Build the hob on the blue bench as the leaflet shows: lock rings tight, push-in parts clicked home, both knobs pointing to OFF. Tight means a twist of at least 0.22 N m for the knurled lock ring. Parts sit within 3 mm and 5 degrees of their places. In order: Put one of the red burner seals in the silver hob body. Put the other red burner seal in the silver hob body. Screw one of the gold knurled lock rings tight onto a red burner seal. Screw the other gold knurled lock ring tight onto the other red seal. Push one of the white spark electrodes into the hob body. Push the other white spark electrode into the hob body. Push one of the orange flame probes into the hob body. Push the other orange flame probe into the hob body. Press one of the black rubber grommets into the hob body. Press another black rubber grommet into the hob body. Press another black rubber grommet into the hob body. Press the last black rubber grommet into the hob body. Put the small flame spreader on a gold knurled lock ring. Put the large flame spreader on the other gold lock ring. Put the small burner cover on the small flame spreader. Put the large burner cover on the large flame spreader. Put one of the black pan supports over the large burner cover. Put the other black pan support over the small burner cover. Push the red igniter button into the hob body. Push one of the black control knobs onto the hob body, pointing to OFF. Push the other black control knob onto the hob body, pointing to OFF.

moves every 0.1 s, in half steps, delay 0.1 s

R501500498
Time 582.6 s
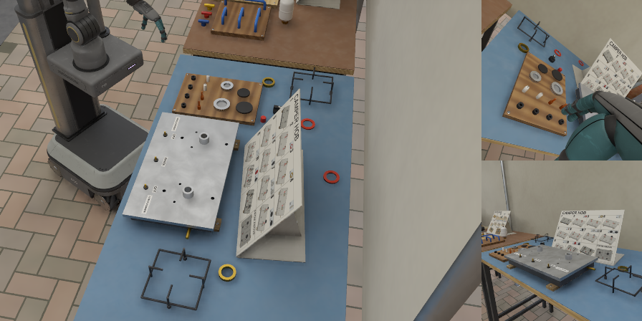C549 R430764620500600500579500439081t513490603i518589604m503589605e346734679

B501498501
B505493505
B510485510
B515477515
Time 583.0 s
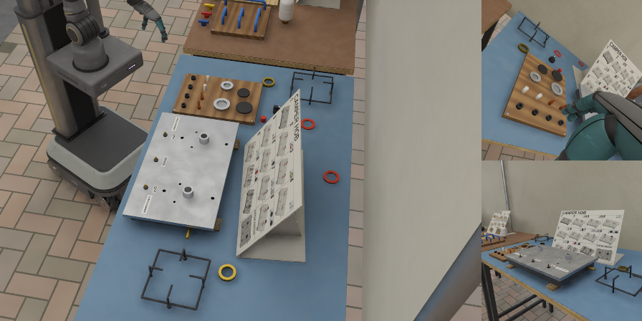C549 R431764617500600500581500441081t513490603i518589604m503589605e346734676

B519470520
B524464525
R500500497 B528458529
B532453533
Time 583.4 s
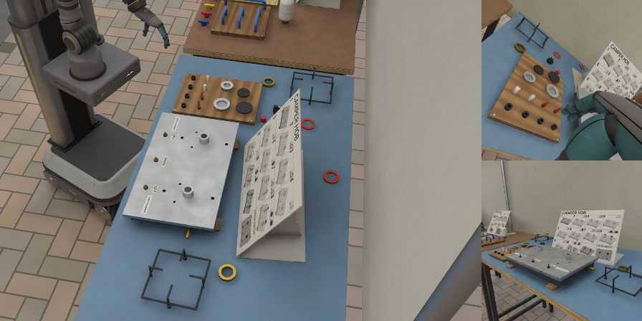C549 R434764607500600500584500446081t513490603i518589604m503589605e346734659

B535449536
B537445538
B539442540
B540440541
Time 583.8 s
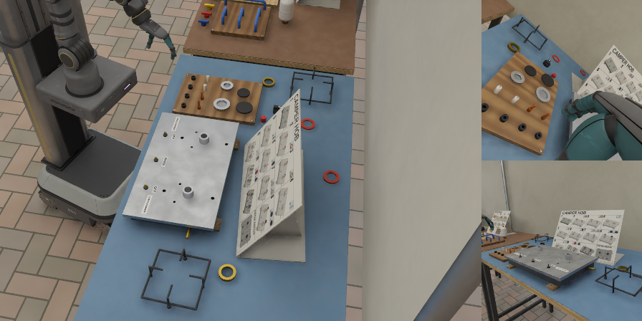C549 R440764590500600500590500455081t513490603i518589604m503589605e347734632

B541440542
B541440542
B540441541
B538443539
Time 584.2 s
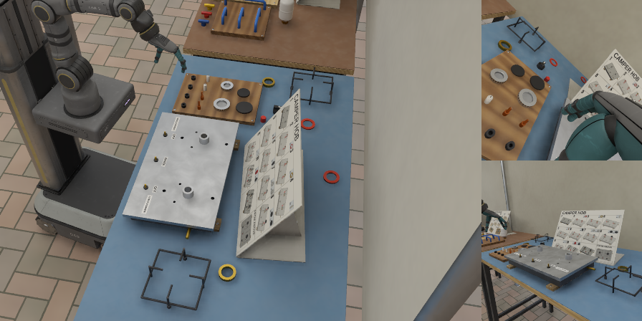C549 R450764573500600500594500467081t513490603i518589604m503589605e352734603

B536447537
B534451534
B530455531
B526461527
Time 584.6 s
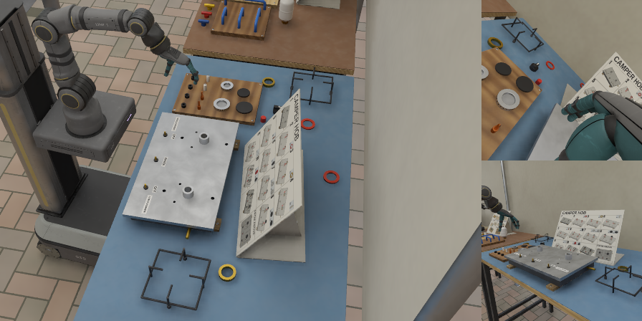C549 R461764558500600500597500477081t513490603i518589604m503589605e359734579

B522467523
B517474518
B512481513
B507489507
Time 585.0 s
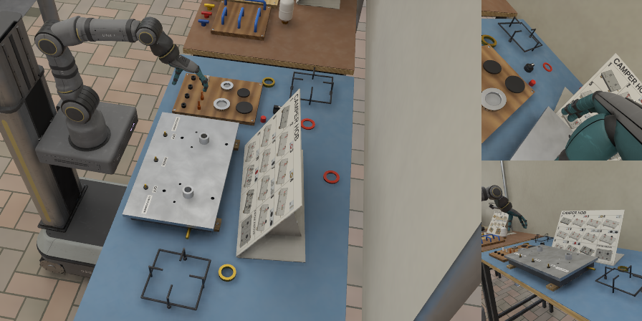C549 R466764552500600500598500482081t513490603i518589604m503589605e364734567

hold
hold
hold
hold
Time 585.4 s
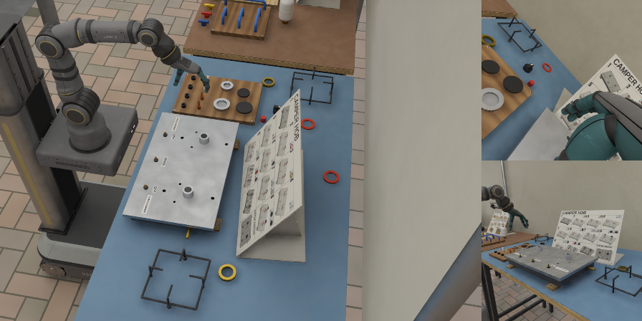C549 R466764552500600500598500482081t513490603i518589604m503589605e365734566

hold
R501494498
R501480498e500482500
R501462498e500464500
R501446498e500450500
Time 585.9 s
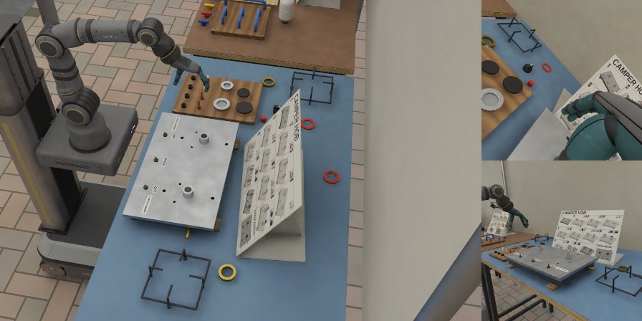C549 R466760552500600500598500482081t513490603i518589604m503589605e365731566

R501440498e503448500
R501444498e503450500
R501450498e500452500
R501454498e500452500
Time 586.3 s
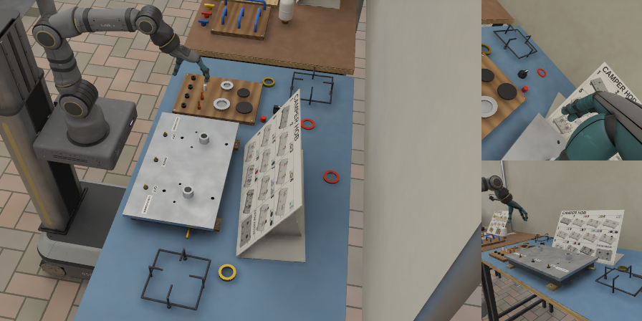C549 R466751551500600500598500482081t513490603i518589604m503589605e365722566

R501456498e497452500
R500468500e497454500
hold
R501496498
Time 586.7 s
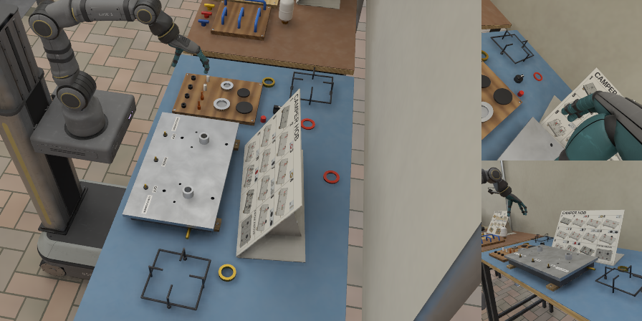C549 R466744552500600500598500482081t513490603i518589604m503589605e365714566

hold
hold
hold
R503504490
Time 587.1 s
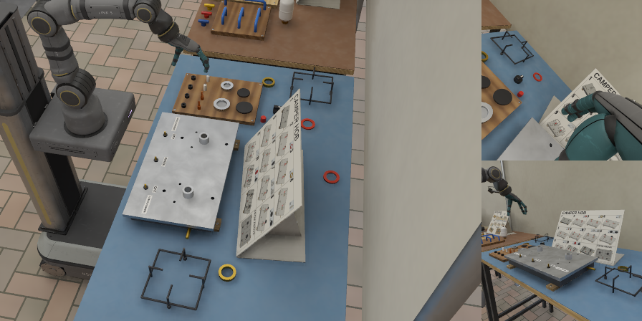C549 R466744551500600500598500482081t513490603i518589604m503589605e365714566

R506510479
R511520458
R518530440
R521536427
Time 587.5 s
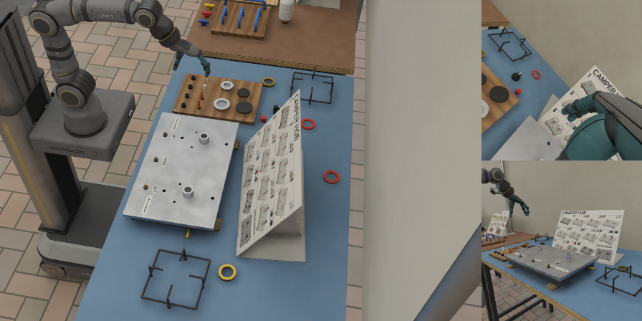C549 R468747545500600500598500482081t513490603i518589604m503589605e367714565

R522542420
R522542417
R521542414
R521542414
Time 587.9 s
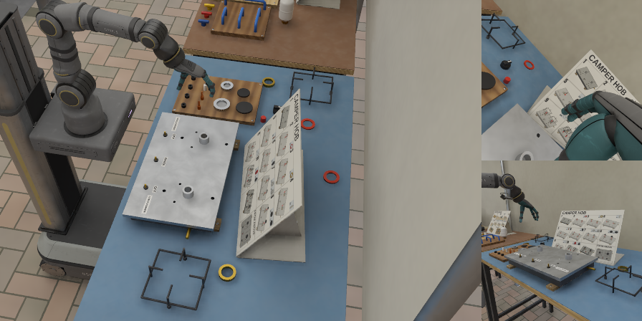C549 R472755531499600501598501482081t513490603i518589604m503589605e374714562

R520542413
R518542414
R518540414
R519538420
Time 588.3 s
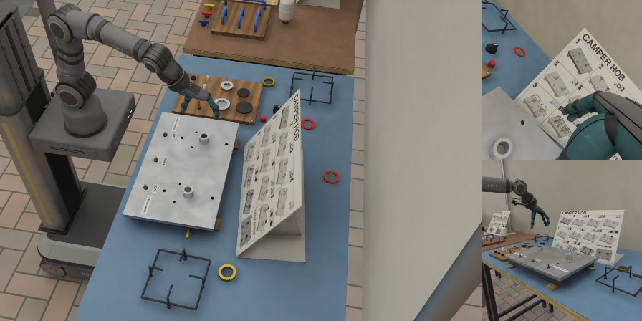C549 R475762515499600500598501482081t513490603i518589604m503589605e383715559

R517534426500500500500
R513526443
R507518459
R504510480
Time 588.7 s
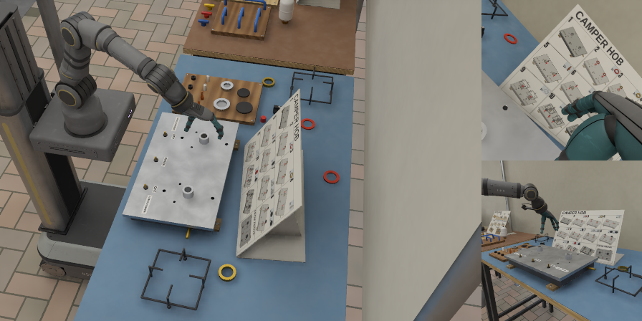C549 R478768504499600501598501483081t513490603i518589604m503589605e391717554

hold
hold
hold
R505500509
R513502521
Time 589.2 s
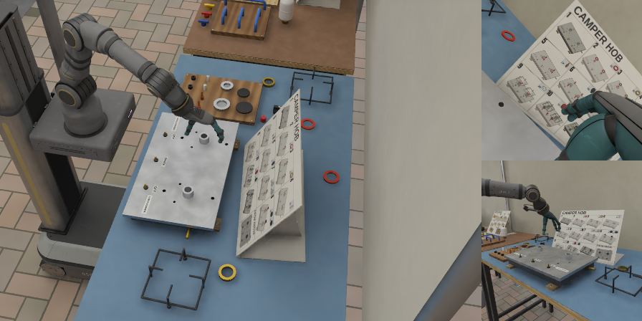C549 R478768503499600500598501482081t513490603i518589604m503589605e391718554

R527506543t500505501i500497501m500498500
R539510560t500502501i500498501
R549514576t500508502i500494502m500496500
R552516584t500501500i500498500
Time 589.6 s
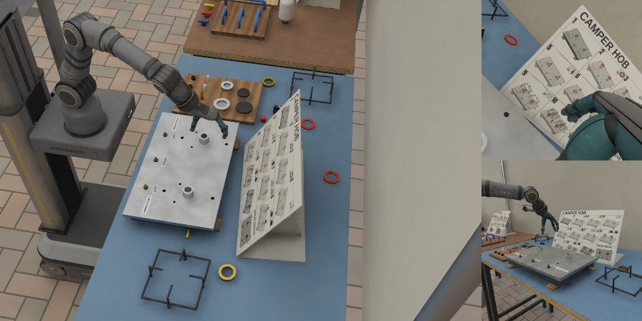C549 R483770511499600500598501482081t513493604i518587605m503588605e392718556

R554516588
R554514588t500499500m500498500
R554512586t500503500m500499500
R554512586t500510501i500499500m500497500
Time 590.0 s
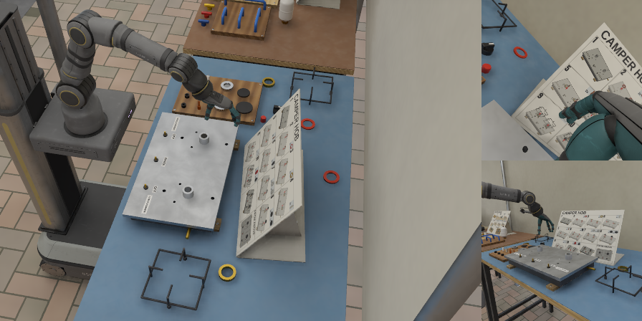C549 R493772527499600500598501482077t513494605i518582606m503585605e395719559

R554512586t500501500i500501499m500498500
R554514586t500506501i500501500m500496500
R552514582t500497499i500506498m500498500
R547514575500498497500t500499499i500503498
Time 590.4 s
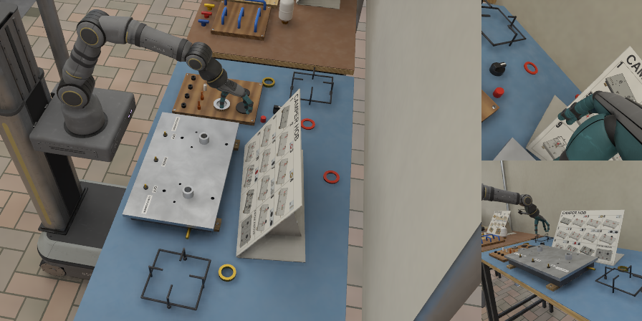C549 R504775545499600500598501482068t513501605i518581607m503581605e402721563

R537512559t500497499i500502499
R525508539i500502499
R513504519500500500500
Ri500503498
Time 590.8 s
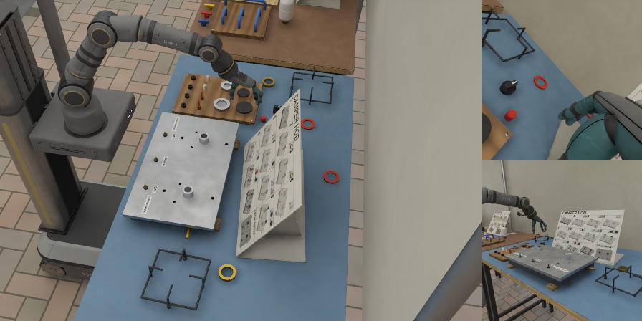C549 R509777553500600500599500483069t513498604i517579607m503581605e406723565

Rt500502500i500507498m500499500
Rt500508501i500503499m500497500
Rt500499500i500503498m500499500
Rm500501500
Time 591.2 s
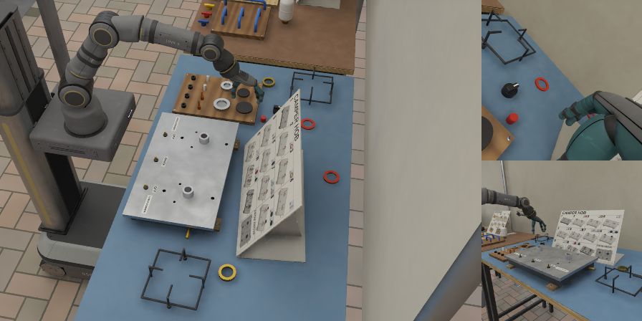C549 R509777554500600500599500483066t513502605i517580607m504580605e406723565

hold
R500498497t500498500i501503498
R501498496i501503498
Ri501503498
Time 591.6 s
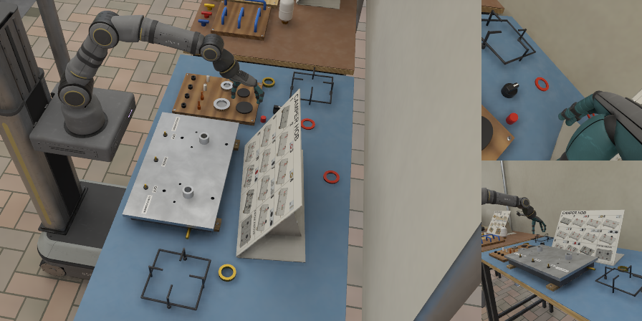C549 R509777554500600500599500483070t513498605i517579607m503581605e406723565

Rt500508501i500503499m500497500
Rt501518501i500497501m500494500
Rt501527499i499490501m500491500
Ri499490501
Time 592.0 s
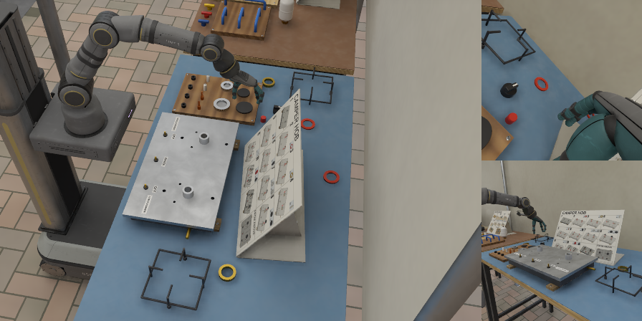C549 R510777553500600500599500483056t513509606i518577608m504577605e406723565

Rt499485499i500506498m500505500 B504501500
Ri501510497m500508500 B515506500
B530513501
B542518501
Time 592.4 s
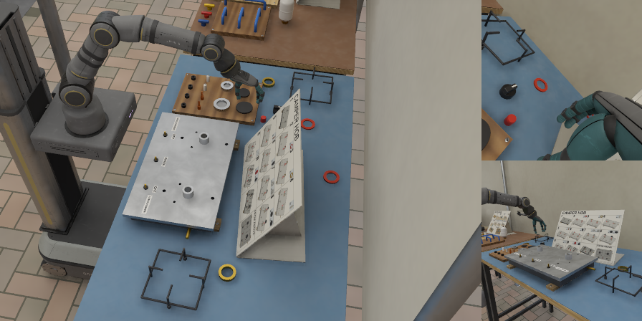C549 R513776554500600500599500483063t512503605i518578606m503579605e412723567

B548521501
B547520501
B540517501
B527511501
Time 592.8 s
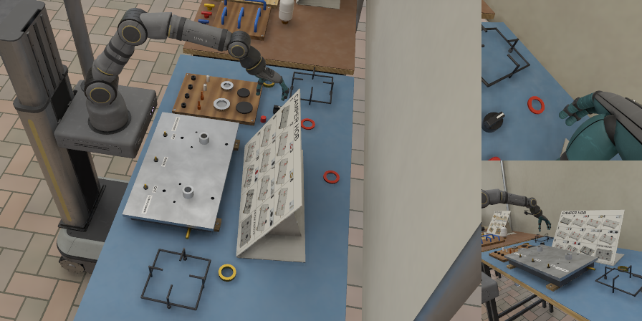C549 R534777560500600500599500483070t512498605i518581605m503581605e432723571

B512505500
hold
hold
hold
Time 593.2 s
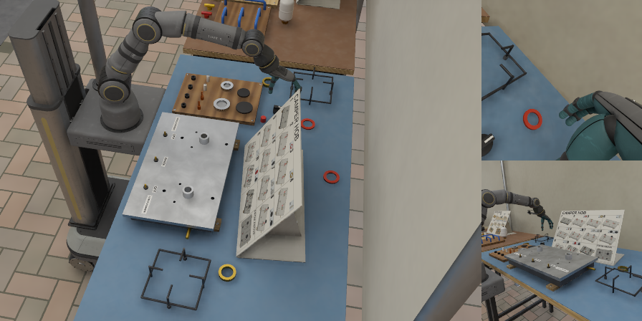C549 R539777561500600500599500483070t512498605i518581605m503581605e435723572

hold
hold
R501500498t500499500
R507506498
R517514498t500501500i500499500m500499500
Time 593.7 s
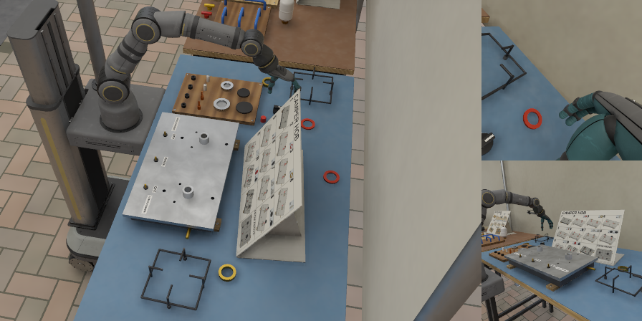C549 R539777561500600500599500483070t512498605i518581605m503581605e436724572

R535528498t501504501i500496501m500498500
R552542499t500501500i500498500
R565554499t500503500i500497500
R568558499t500512500i500492500m500496500
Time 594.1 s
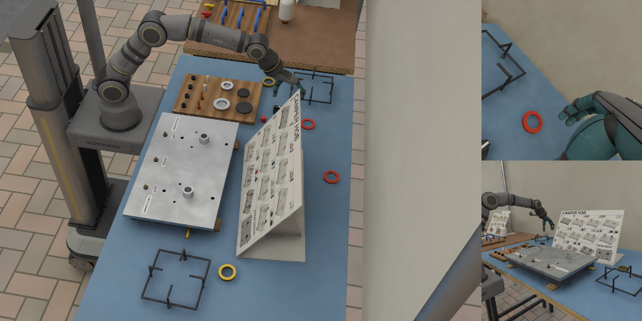C549 R546783560499600500599501483066t513500605i518578606m504579605e444730572

R568560496501502498500t500501499i500499500m500498500
R566562495t500506500i500496500m500496500
R558566496t500495499i500504500m500501500
R545566496
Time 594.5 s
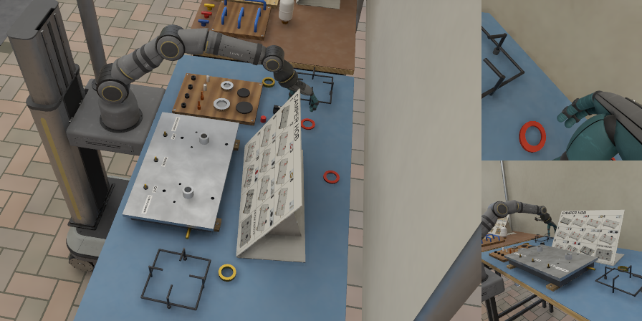C549 R559794560499600501598501483056t513506605i518574606m504576605e456744571

R529554496
R518536497
R510518498
hold
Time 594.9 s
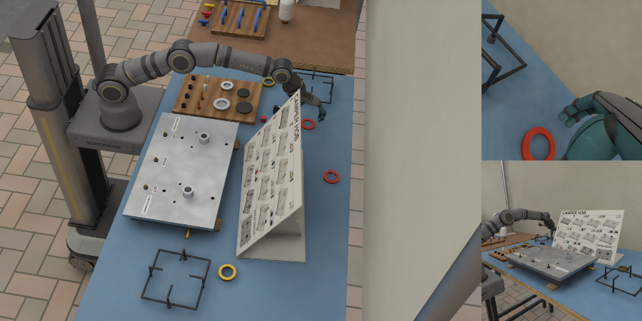C549 R564803560500600501598500483063t512502604i518577606m504578605e460751570

hold
R498498499
hold
hold
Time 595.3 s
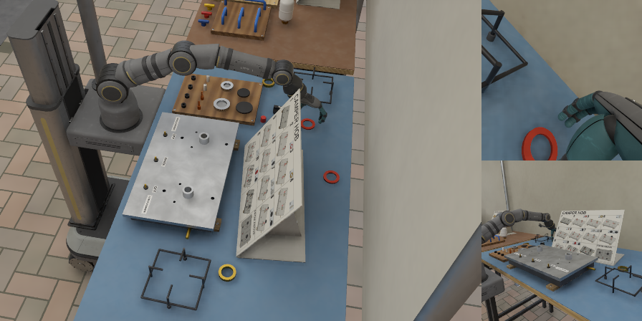C549 R564804560500600501598500483063t512502604i518577606m504578605e460751570

hold
R500502500
R500504500
R501510498
R500514497
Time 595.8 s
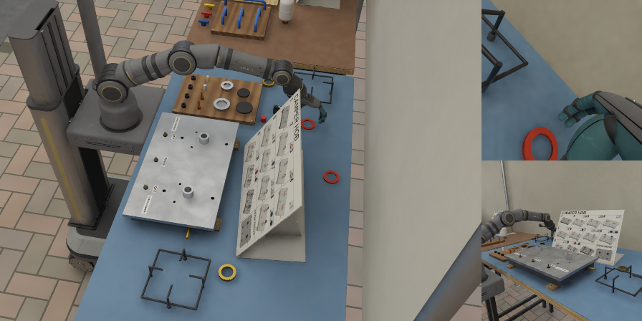C549 R564804560500600501598500483063t512502604i518577606m504578605e460751570

R501516498499500502500
R500516500
R500514500
R498510499
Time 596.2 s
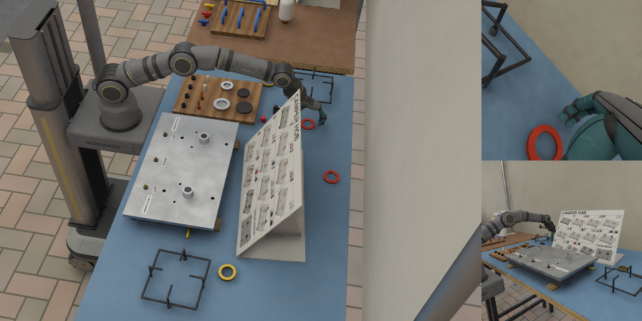C549 R565807560499600500598501483063t512502604i518577606m504578605e461753570

hold
hold
R500498500
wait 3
R498500499
R498502499
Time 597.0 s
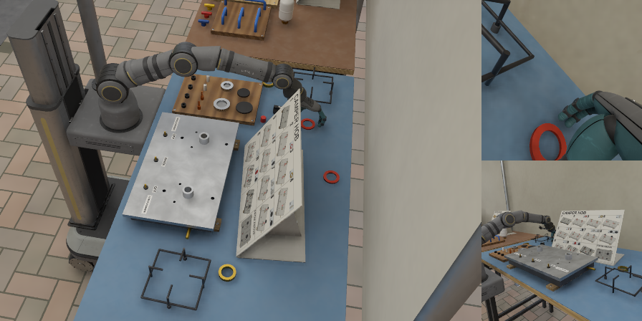C549 R564808560499600500598501483063t512502604i518577606m504578605e461753570

hold
R500502500
R500504500
hold
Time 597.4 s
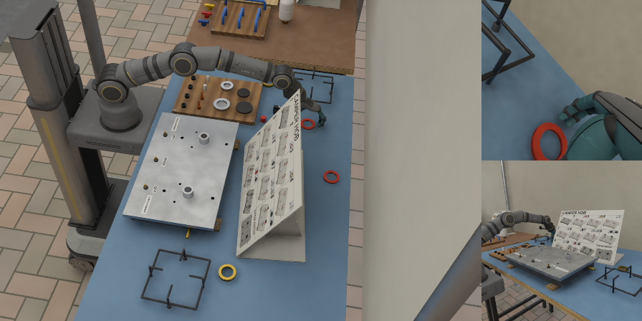C549 R564809560499600500598501483063t512502604i518577606m504578605e461753570

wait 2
Rt500504500i500499500m500497500
Rt500506500i500496500m500495500
Rt500506500m500495500
Rt500506500i500496500m500495500
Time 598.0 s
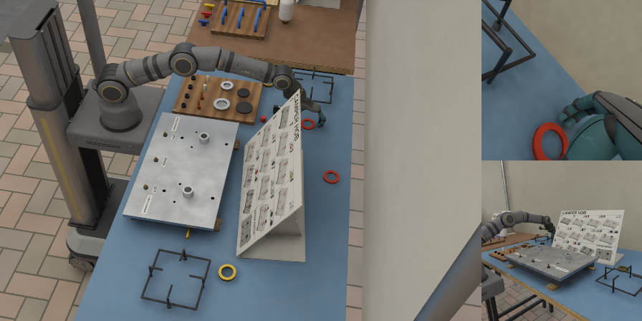C549 R564809560499600500598501483056t513505604i518575606m504574605e461753570

Rt500506500i500496500m500495500
Ri500496500m500495500
Rt500505500i500496500m500495500
Ri500496500m500498500
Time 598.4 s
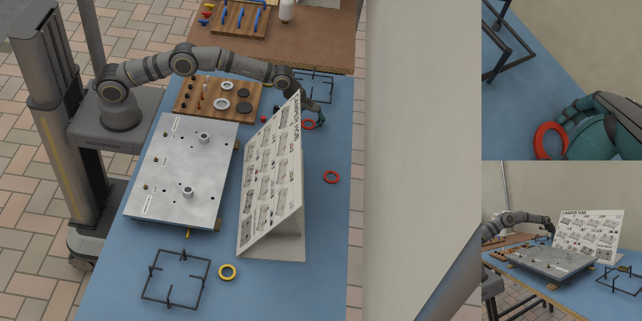C549 R564809560499600500598501483045t513511604i518570606m504569605e461753570

R498500499t500499500i500496500m500501500
R498502499t500499500i500500499m500499500
Rt500504500i500498500m500498500
R498504499t500508500i500497500m500497500
hold
R501502498i500496499m500497499
R501502498
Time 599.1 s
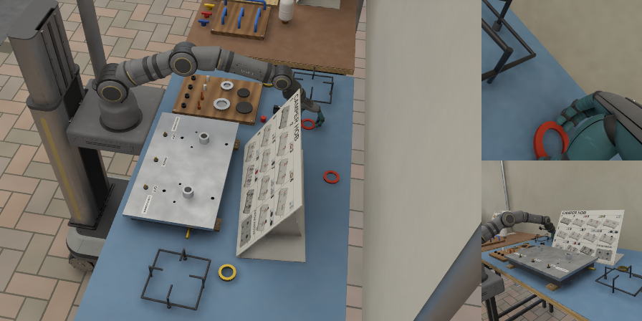C549 R564809560499600500598501483043t513512605i518567605m504568605e461753570

hold
Rt501507499
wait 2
R500498497
R501494498
R501488498
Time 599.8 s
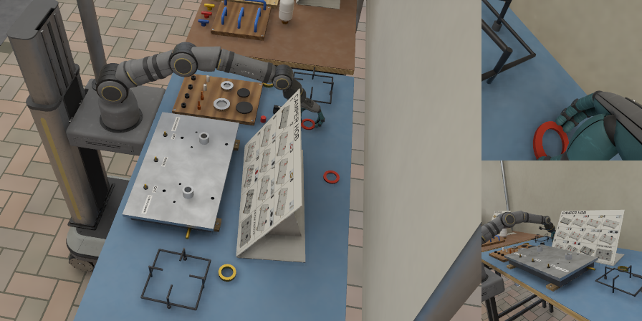C549 R564809560499600500598501483041t513513604i518567605m504567605e461753570

R501482498t500507499i499496500m500497500
R498478499t500506499i500496500m500496500
R498476499t500505499i500496500m500496500
R498500499t499498501i500500501m500499501
